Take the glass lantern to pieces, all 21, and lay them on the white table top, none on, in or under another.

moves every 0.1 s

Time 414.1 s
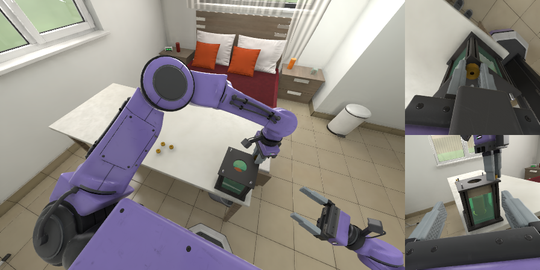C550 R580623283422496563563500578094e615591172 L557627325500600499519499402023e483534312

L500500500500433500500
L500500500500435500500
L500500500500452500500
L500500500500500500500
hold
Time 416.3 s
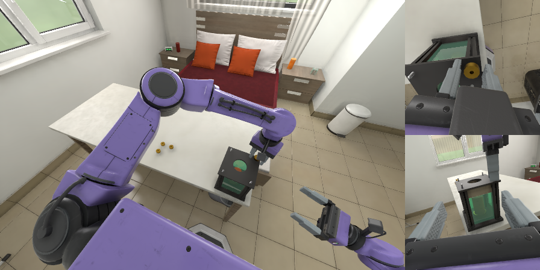C550 R580623283422497563563500578094e615591172 L557627324500600499573499432038e476548323

Le490545518
L500501501e494534511
hold
hold
hold
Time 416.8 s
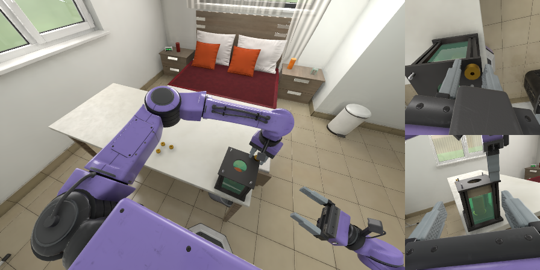C550 R580623283422497563563500578094e615591172 L557627325501600499573499432038e473561328

hold
hold
L500499500500511500500
L500499500500535500500
L499500500500556500500
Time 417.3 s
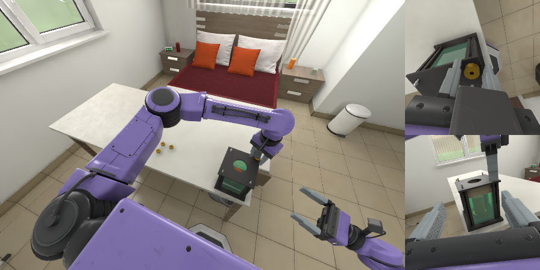C550 R580623283422496563563500578094e615591172 L557627325500600499554499416038e473561328

L499501500500568500500
L499500500500571500500
L499500500500572500500
L499500500500571500500
L500500500500571500500
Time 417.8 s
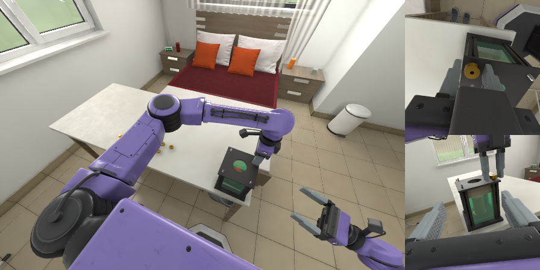C550 R580623283422497563563500578094e615591172 L556627325499600499449499414038e473567329

L500499500500571500500
L500500499500572500500
L500500500500572500500
L500500500501572499500
L500500500500571499500
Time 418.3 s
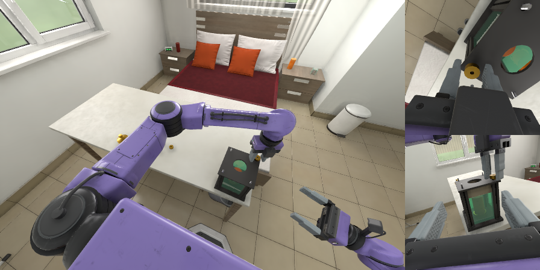C550 R580623283422497563563500578094e615591172 L556627324499600500400499509038e473573329

L500499500500571500500
L499500500500560500500
L500500500500537500500
hold
hold
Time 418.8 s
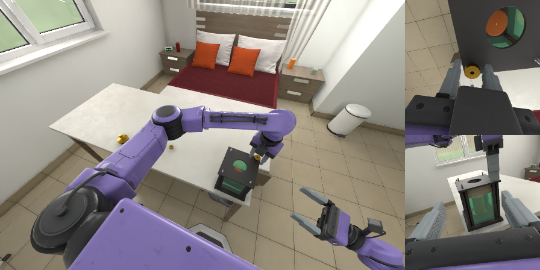C550 R580623283422497563563500578094e615591172 L556627324499600500427499568038e473577329

hold
hold
L500500500500500500497
L500500500500500500497
L500500500500500500497
hold
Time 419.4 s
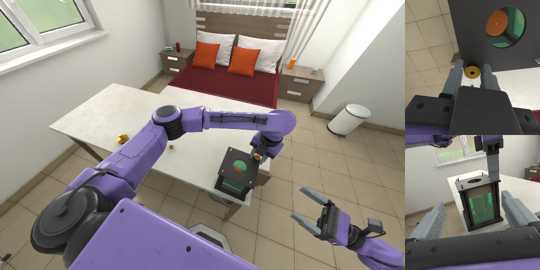C550 R580623283422497563563500578094e615591172 L556627324499600500427499568033e473577329

L499500500500500500497
hold
L499499500500500500497
L500499500
L500500500500500500497
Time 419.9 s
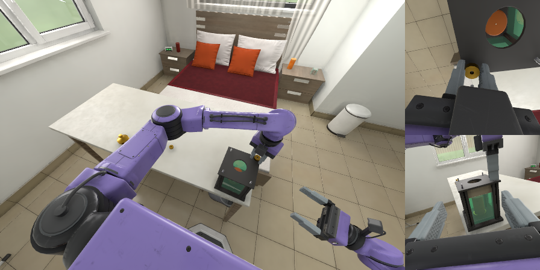C550 R580623283422497563563500578094e615591172 L556626324499600500427499568024e473577329

hold
L500500500500500500497
hold
L500500500500500500497
L500500500500500500497
L500500500500500500497
L500500500500500500497
L500500500500500500497
L500500500500500500497
L500500500500500500497
L500500500500500500497
L500500500500500500497
L500499500500500500497
L500498500500500500497
L500498500500500500497
L500498500500500500497
L500498500500500500497
L500498500500500500497
L500498500500500500497
L500498500500500500497
hold
L500499500
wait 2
L500499500500500500515
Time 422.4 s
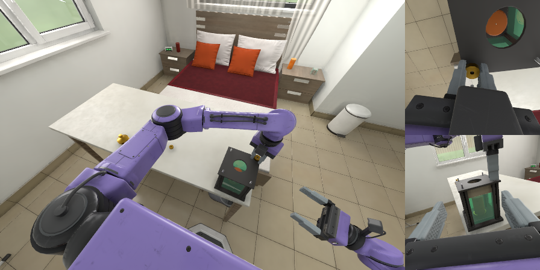C550 R580623283422497563563500578094e615591172 L556627324499600500427499568023e473577329

hold
hold
L499500500
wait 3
L500500500500500500497
L500500500500500500497
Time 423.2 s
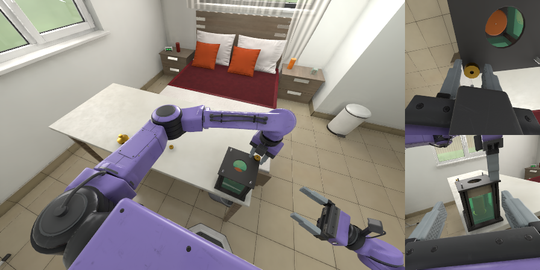C550 R580623283422497563563500578094e615591172 L556626324499600500427499568035e473576329

L500500500500500500497
L500500500500500500497
L500500500500500500497
L500500500500500500497
L500500500500500500497
